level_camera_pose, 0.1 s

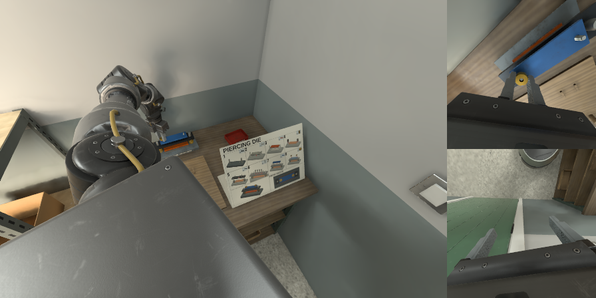R 574 363 -60, 0 100 0, -62 0 78, 110. L -338 680 697, 0 100 0, 89 0 -46, 24. Base. Head 52 48. Camera 801, 0 74 67, 100 0 0
R644591235500600500438500578110 L416670424500600500589500454024 B500500500 E500500

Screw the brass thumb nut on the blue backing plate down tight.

R643591235 L416670424500600499557499418012
